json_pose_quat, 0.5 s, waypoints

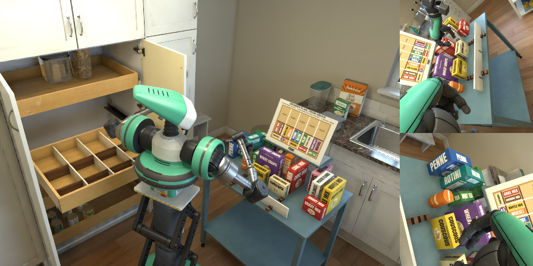R 472 -233 1063, 9 -33 -94, 97 26 0, 24, tips 15 27 124, 24 67 126, 7 66 125, -10 40 66, -21 39 59. L 393 172 1134, 20 4 -98, -18 98 1, 13, tips 15 -27 124, 15 -66 125, 7 -43 74, -10 -40 66, -21 -39 60. Base. Camera -1089 -736 2153, 76 40 -50, 49 -87 4
{"right": {"position": [0.472, -0.233, 1.063], "rotation": [0.138, 0.600, 0.781, -0.106], "gripper": 0.024, "thumb": [0.015, 0.027, 0.124], "index": [0.024, 0.067, 0.126], "middle": [0.007, 0.066, 0.125], "ring": [-0.010, 0.040, 0.066], "little": [-0.021, 0.039, 0.059]}, "left": {"position": [0.393, 0.172, 1.134], "rotation": [0.104, -0.087, 0.991, 0.013], "gripper": 0.013, "thumb": [0.015, -0.027, 0.124], "index": [0.015, -0.066, 0.125], "middle": [0.007, -0.043, 0.074], "ring": [-0.010, -0.040, 0.066], "little": [-0.021, -0.039, 0.060]}, "base": [0.000, 0.000, 0.000]}

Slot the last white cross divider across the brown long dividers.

{"right": {"position": [0.470, -0.232, 1.064], "rotation": [0.139, 0.600, 0.780, -0.106], "thumb": [0.015, 0.027, 0.125], "index": [0.023, 0.067, 0.126]}, "left": {"position": [0.391, 0.172, 1.135], "rotation": [0.106, -0.087, 0.990, 0.013]}, "base": [0.002, 0.000, -0.013]}
